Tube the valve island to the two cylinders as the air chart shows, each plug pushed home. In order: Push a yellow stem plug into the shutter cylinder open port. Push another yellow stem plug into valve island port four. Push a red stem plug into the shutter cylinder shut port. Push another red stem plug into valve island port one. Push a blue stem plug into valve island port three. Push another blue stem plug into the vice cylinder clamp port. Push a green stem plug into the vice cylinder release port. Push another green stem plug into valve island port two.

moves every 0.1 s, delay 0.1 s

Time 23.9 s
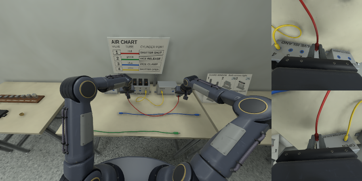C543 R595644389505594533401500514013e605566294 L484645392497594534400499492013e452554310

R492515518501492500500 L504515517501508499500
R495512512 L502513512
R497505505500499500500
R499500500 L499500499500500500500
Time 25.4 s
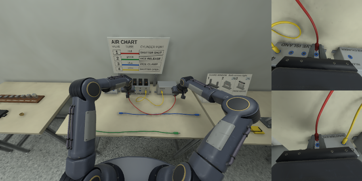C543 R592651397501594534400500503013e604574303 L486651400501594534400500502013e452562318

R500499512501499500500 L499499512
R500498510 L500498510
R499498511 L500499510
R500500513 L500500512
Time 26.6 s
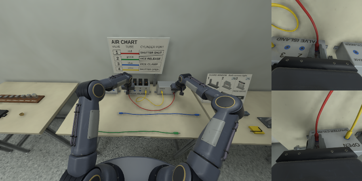C543 R593651405501594534400500502013e601579309 L486651409501594534400500503013e453567322

R499500498500500499519 L499500497500500500519
hold
hold
hold
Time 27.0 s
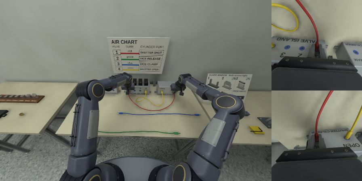C543 R593651405502594534400501502013e601579308 L485651408501594535400500503013e453567321

hold
hold
R499497497 L500497497
R500487488 L499488488
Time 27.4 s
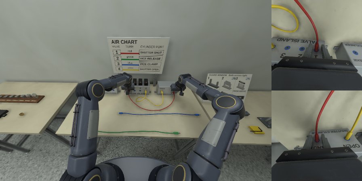C543 R593651405502594534400501502032e601579308 L485651408501594534400500503032e453567321

R502477477500502500500e508482479 L497478476500499500500
R507474468501507500500 L495474468500493500500
R512478465500513500500 L494478465500486500500e498475477
R514484468500517500500 L492485468500482500500
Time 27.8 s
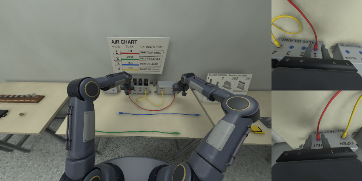C543 R594643396503594535400501507032e604571300 L485644399500594534400500499032e451558314

R514490472500518500500 L492490473499482500500
R515494476499518500500 L492493477499482500500
R515495478499518500500 L493495479500482500500
R515496479500518500500 L493497480500481500500
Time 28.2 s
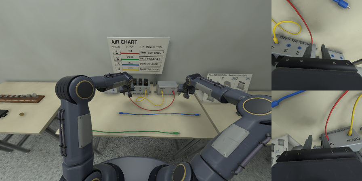C543 R601638384512594532406501533032e603561290 L482638387491594533404500472032e452550306

R515497480500518500500 L492498480500481500500
R515498481500518500500 L492499481500482500500
R514499482500519500500 L493499482499482500500
R514500482500519500500 L493500483499482500500
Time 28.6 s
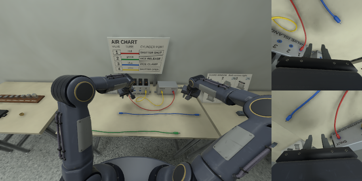C543 R608637376520594528418500557032e601556285 L479638379482594529416500446032e455546301

R514500483500518500500e500498496 L493501484500482500500
R514501484500518500500 L493502484500481500500
R515502484500518500500 L493502484500482500500
R515503484500518500500 L493503484500482500500
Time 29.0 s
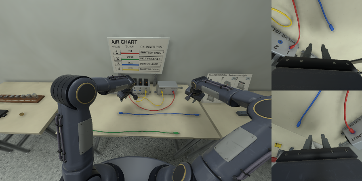C543 R614638369527594521438500578032e600554283 L476638372475594523434500425032e458545298

R513504484500517500500 L493504484500482500500
R513504484500518500500 L494505484499482500500
R514505484500518500500 L494506485499482500500
R514507485500518500500 L493507485500482500500
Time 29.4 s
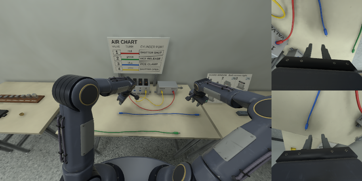C543 R621640362532594513461500592032e599553282 L473640366469594514457500410032e461544297

R513508485499518500500 L493508485500482500500
R512509485500517500500 L494510485500483500500
R511510486500515499500 L495511487500484500500
R509512488500512499500 L496512489500487500500
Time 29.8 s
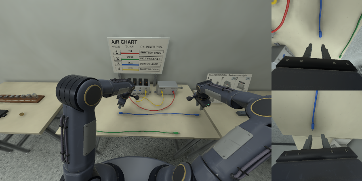C543 R627644356534594504487500599032e600554283 L471644359467594506483500401032e463545297

R506512491500509500500 L496512491500491500500
R503507494 L497508494500496500500
R500501498500501500500
hold
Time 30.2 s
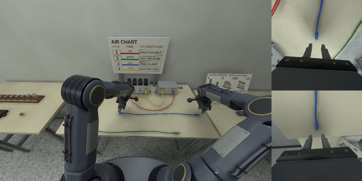C543 R630649352534594499501501600032e600555285 L470649356466594501497500400032e465546298

hold
R499499499
hold
hold
R498499499
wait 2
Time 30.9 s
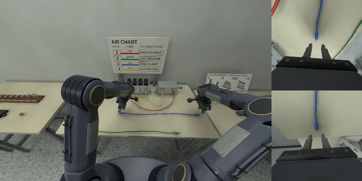C543 R630649352534594499501501600032e600555285 L470649356466594501497500400032e465546298

hold
R498509500e505506504 L500510500500499500500
R496520501 L501521501
R497526500 L501527501500498500500
R498524499501501500500 L500525500
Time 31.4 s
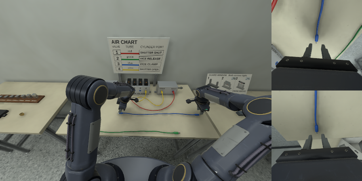C543 R629654352534594499501501600032e602557287 L470654356466594500498500400032e467548301

R498521499 L499522499
R499515499 L499516499e501508509
R499508499 L499508499
hold
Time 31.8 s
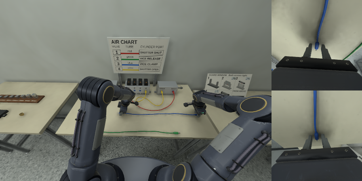C543 R629662352534594499502500600032e603561290 L470662356466594500499500400032e469552305

hold
R499498499500499500468 L499500499500500500468
hold
R499499499500500500500 L499499500
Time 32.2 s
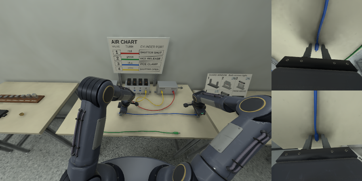C543 R629664352534594500501500600032e603561290 L470664356466594500499500400032e469552306

hold
hold
hold
R499496499 L499497499
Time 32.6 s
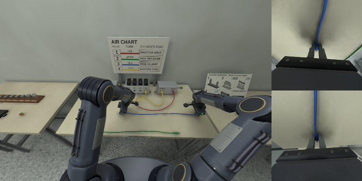C543 R629664352534594500501500600013e603561290 L470664357466594500499500400013e469552306

R495483499500499500500 L497484499501501499500
R488469500500497500500 L495470499501503499500
R475463503500492500500 L490464502500508500500
R463464508500486500500 L485465508500514501500
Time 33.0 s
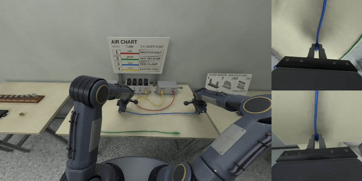C543 R625655353534594501498500600013e601558287 L469655357466594502495500400013e466549302

R456472512500483500500e490489494 L482472512500517500500
R453479515500482500500e492494499 L482479514500518500500
R453485516500482500500e492496504 L483485515500519500500
R453488516500482500500e492498507 L483489515500519500500
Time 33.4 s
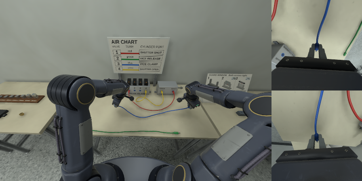C543 R609645358533594508476500597013e597552284 L463645362467594509473500404013e458544297

R453491516500482500500 L483491515500518500500
R453493516500482500500 L483493516500519500500
R452494517500481501500 L483494517501519500500
R453495517500481501500 L482496516501519500500
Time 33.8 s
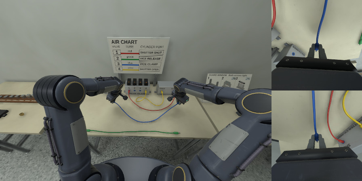C543 R586640366529594518446500584013e593551288 L454641370472594519443500418013e450543296

R454497517500482500500 L483497516500518500500
R452498518501482500500e491509521 L483498517500519500500
R452499518501482500500e491511522 L484499517500519500500
R454500517500482500500 L484500516501518500500
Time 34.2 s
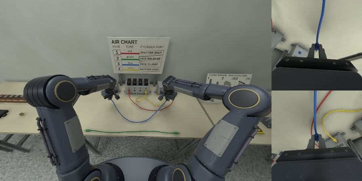C543 R565640374523594526425500566013e589554295 L447640377478594526422500437013e443544297

R454501518500482500500 L484501517501518500500
R452502518500481501500 L484502517500519500500
R451503519501481501500 L484503518500519500500
R453504519501482500500 L484504518500519500500
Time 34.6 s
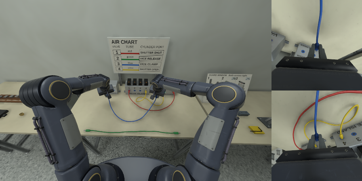C543 R545641383514594530410500543013e583559305 L440641385487594531408500461013e436547299

R453506519500481500500e481521526 L484506518500519500500
R452508519500481500500e480524526 L484508519500519500500
R456511519501483500500 L485511519501518500500
R461512518501485501500 L487512517501515500500
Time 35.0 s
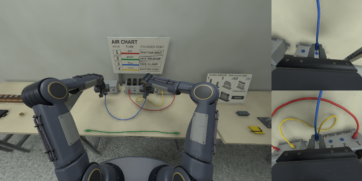C543 R524644392506594533401500516013e574567316 L433644394496594533401500489013e428553303

R472514514501490501500 L491514513500510500500
R482515511500495500500 L495514510500505500500
R492509506 L498508506
R498502501
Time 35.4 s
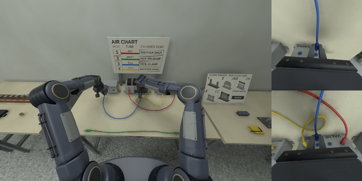C543 R513650398501594533400500503013e566575323 L430651400501594534400500502013e423560309

L501499498
L501499498500501500500
hold
hold
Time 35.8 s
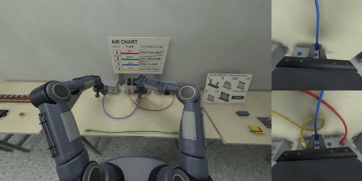C543 R513650398501594534400500503013e565576323 L430651400501594534400500503013e423561309

hold
hold
R502499498 L501499499
L502498499
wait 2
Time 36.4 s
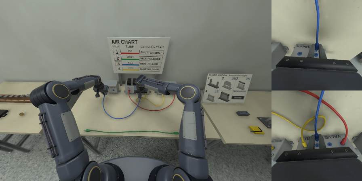C543 R513650398501594534400500503013e565575323 L430651400501594534400500503013e423561309

hold
R502500507501499500500 L501500506
R503500513 L501500513
R502500514 L501500515
R501499511 L500499512
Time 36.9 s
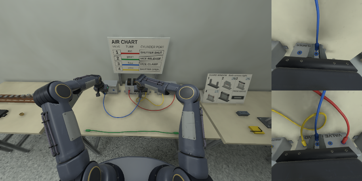C543 R514651401501594534400500502013e564577324 L430651403501594534400500503013e423563312

R501499511 L500498510501500501500
R501499511 L501499510
R501500512 L501500514
R501500513 L501500513
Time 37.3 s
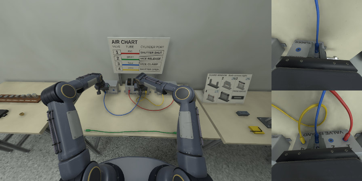C543 R514651406501594534400500502013e561580327 L430651408500594534400499503013e425566316

R501500511 L501500511
R501500507 L501501508
R500500501 L501500501
R500500497 L501500496
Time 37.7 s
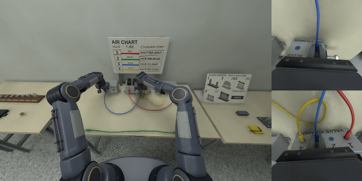C543 R514651409501594533400500502013e559583328 L430651411500594533400499503013e426569319

R500500496
Re505502500 L501500496
hold
hold
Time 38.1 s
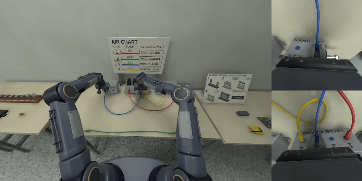C543 R514651407501594535400500502013e561581326 L430651409500594535400499503013e425567315

R501499497500500500519 L501500497499500499519
hold
hold
hold
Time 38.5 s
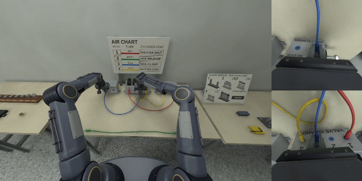C543 R514651407501594535400500502013e562581326 L430651409501594535400500502013e425567315

R501499498
hold
R501498497 L500497497
R502488487 L500488487
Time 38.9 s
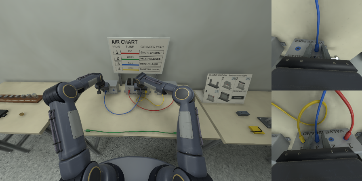C543 R514651407501594535400500502032e562581326 L430651409501594534400500503032e425567316

R505478475500501500500 L499478474501499500500
R511475462500506500500 L497475462501494500500
R518479455500512500500 L496478456500488500500
R523485455500515500500 L495484456499484500500
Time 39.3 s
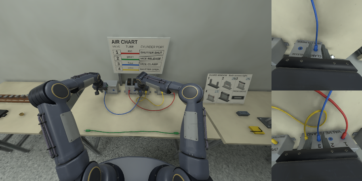C543 R516644397502594535400500506032e567572320 L429644399500594535400500499032e424558306

R526490457499517501500e518474474 L494489458499482500500
R526493459499519501500e516479476 L494493461499481500500
R526494461499519500500 L494495462500481500500
R526496463500518500500 L494496464500482500500
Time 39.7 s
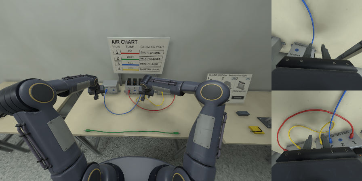C543 R526639379510594533405499531032e575559309 L427639381491594533404500473032e426546293

R526498464500518500500 L494497466499482500500
R526499465499519500500 L494499466499481500500
R525499466499519500500 L494500467500481500500
R526500466499519500500 L493500467500481500500
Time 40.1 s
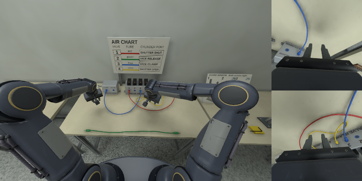C543 R537638363519594529417499556032e579551298 L424638366482594529415500447032e429541283

R525501467500518500500 L494500468499481500500
R525502468500518500500e508492480 L494502469499481500500
R525502469499518500500 L494503470500482500500
R525503469499518500500 L495503469500482500500
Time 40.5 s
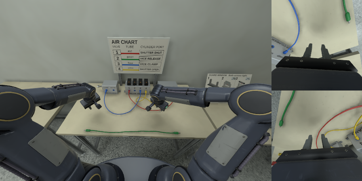C543 R548638349526594523436499577032e582545287 L421638353475594523434500425032e429538275

R525504468500518500500 L494503469500481500500
R525505468500518500500 L494504470500481500500
R525506468499519500500 L495506469500481500500
R524507468499518500500 L495507469500481500500
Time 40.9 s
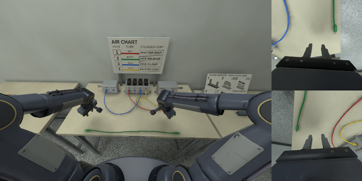C543 R559640335531594515459499591032e584542278 L418640340469594515458501409032e429536270

R525508468500518500500 L495508469499481500500
R523509470500517500500 L495510471499483500500
R521511473500515500500 L496511473500484500500
R516513478500512500500 L497513478500487500500
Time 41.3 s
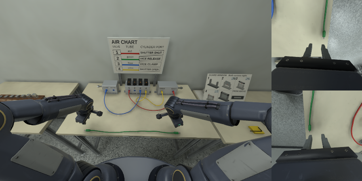C543 R569643324533594507482499598032e585540269 L416643328467594507481500402032e428536266

R511512484499509500500 L498512484500491500500
R506507491499505500500 L498508491
R502502496
hold
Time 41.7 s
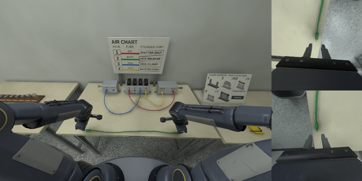C543 R575649315534594500499500600032e585539267 L415649320466594501499500400032e428536267

hold
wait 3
R499500500
hold
R500499499
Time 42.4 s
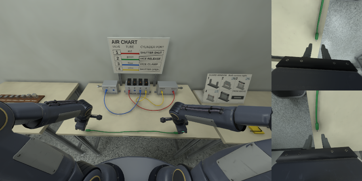C543 R575649315534594500499500600032e585540268 L415649320466594501498500400032e428536267

hold
R500501499 L500501500
R499510500501501500500 L501510500
R498520501 L501520501500499499500
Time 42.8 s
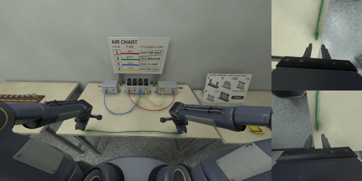C543 R575649315534594500499500600032e586540268 L415649320466594501498500400032e428536267

R498525501500501500500 L501525500e503506528
R499526500500501500500 L501526500500500500500e504507529
R499522499 L501522499e505507525
R500516498 L501516499e505506518
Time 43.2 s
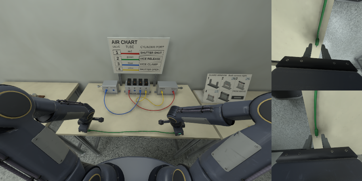C543 R574659316534594500501500600032e586543279 L415660320466594500499500400032e430538278

R500508499 L500508499
hold
hold
R500499499500501500468 L500499499500500500468
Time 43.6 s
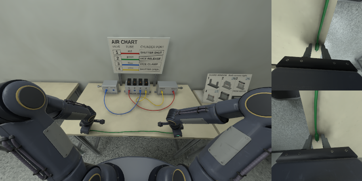C543 R574664316534594500501500600032e587545283 L415664320466594501499500400032e431540283

hold
hold
hold
hold
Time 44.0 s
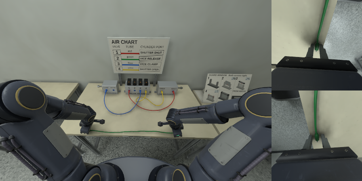C543 R574664316534594499502500600025e587545283 L415664320466594500499500400013e431540283

hold
R500497499 L500497499
R497483500500499500500 L501484500500501500500
R492469504500496499500 L503469503500503500500
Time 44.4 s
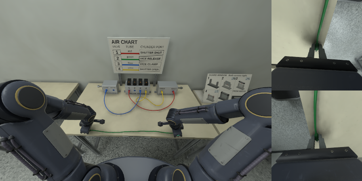C543 R574663316534594499502500600013e587545283 L415663320466594500499500400013e431540282

R484464512500491500500 L506463511500509500500
R476466521500486500500e498496491 L509465521500515500500
R473473527500483500500 L511473526500517500500
R471480530500481500500 L513480529500518500500
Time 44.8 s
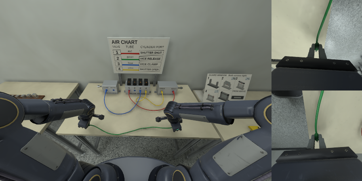C543 R568649321534594504489500599013e585541275 L418649326467594505486500401013e428537270

R471486530500482500500 L512486529500518500500
R470489531501482500500 L512489529500519500500
R470491531501481500500 L512491530501519500500
R471493530500481500500 L513493529501519500500
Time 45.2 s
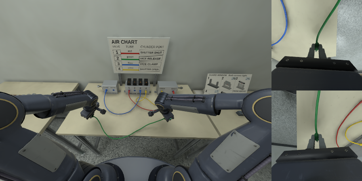C543 R555642335532594513462500592013e583543282 L423642339469594513459500409013e429537272

R471495531500482500500 L513495529500519500500
R470496532501482500500 L513496531500519500500
R469497532501482501500 L513497531500518500500
R470498532500482501500e492515526 L513498530501518500500
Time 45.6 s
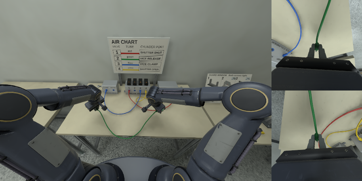C543 R542640349527594522438500578013e578547293 L429640352475594522434500424013e430538278

R470499533500481500500e491517527 L513499531501519500500
R471500532501481500500e489516525 L513500531501519500500
R470501533501481500500e488517525 L513501532500519500500
R470502533501482500500 L513502532500518500500
